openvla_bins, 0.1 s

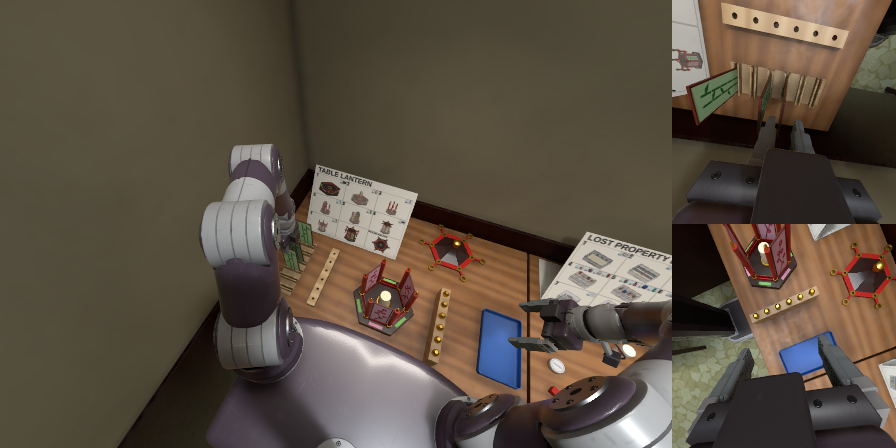R 459 248 663, -33 34 88, 57 -67 47, 92. L -173 79 952, -8 55 83, -39 75 -54, 24. Base. Camera 1816, 0 -58 -81

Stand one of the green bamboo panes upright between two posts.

128 128 128 128 128 128 250 128 132 134 128 128 128 66 128 128 128
